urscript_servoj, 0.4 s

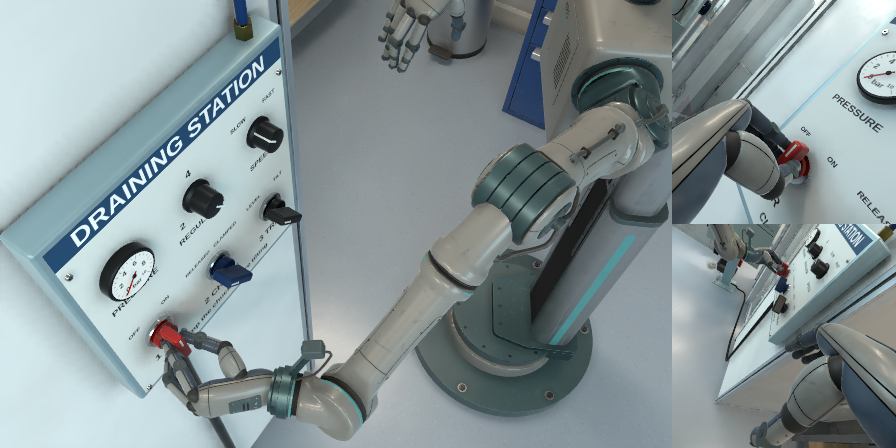R joints 135 28 90 117 85 78 -151, 352 101 213, 0 0 -100, 72 69 0, 93, tips 15 -10 122, 21 103 119, 4 105 123, -13 105 119, -28 101 98. L joints 128 44 -25 71 -81 75 98, 638 566 100, 78 -62 -3, -62 -77 -13, 8, tips 18 -35 120, 22 -59 122, 4 -57 123, -12 -55 118, -28 -53 107. Torso joints 781. Camera 398 856 864, 7 -55 -84, -99 -12 0
servoj([2.3519, 0.4930, 1.5721, 2.0411, 1.4824, 1.3554, -2.6308]) # right
rq_move(0) # right
set_thumb([0.015, -0.010, 0.122]) # right
set_index([0.021, 0.103, 0.119]) # right
set_middle([0.004, 0.105, 0.123]) # right
set_ring([-0.013, 0.105, 0.119]) # right
set_little([-0.028, 0.101, 0.098]) # right
servoj([2.2400, 0.7680, -0.4324, 1.2415, -1.4166, 1.3092, 1.7094]) # left
rq_move(233) # left
set_thumb([0.018, -0.035, 0.120]) # left
set_index([0.022, -0.059, 0.122]) # left
set_middle([0.004, -0.057, 0.123]) # left
set_ring([-0.012, -0.055, 0.118]) # left
set_little([-0.028, -0.053, 0.107]) # left
set_torso([0.781])

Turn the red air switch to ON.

servoj([2.3512, 0.4920, 1.5713, 2.0397, 1.4822, 1.3552, -2.6317]) # right
servoj([2.0226, 0.8367, -0.2828, 1.0344, -1.5072, 1.6335, 1.0236]) # left
rq_move(255) # left
set_thumb([0.019, -0.068, 0.101]) # left
set_index([0.020, -0.035, 0.112]) # left
set_middle([0.005, -0.045, 0.117]) # left
set_ring([-0.012, -0.054, 0.117]) # left
